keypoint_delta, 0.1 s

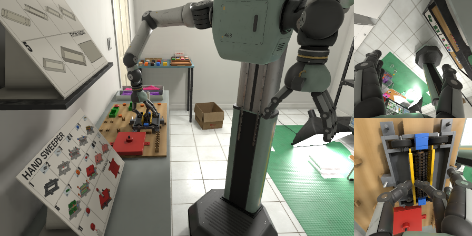R -195 529 1219, 13 99 0, 99 -13 4, 1, tips 0 -10 144, 23 78 144, 0 9 146, -23 80 145. L 295 242 515, 0 100 0, -72 0 69, 126, tips 0 76 145, 23 -74 147, 0 -74 147, -23 -74 147. Base. Camera 1400, 0 41 91, 100 0 0

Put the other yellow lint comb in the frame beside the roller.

R501505501505499499496500499t500506498i500500500m500488495r500500500 L500500500 B500500500
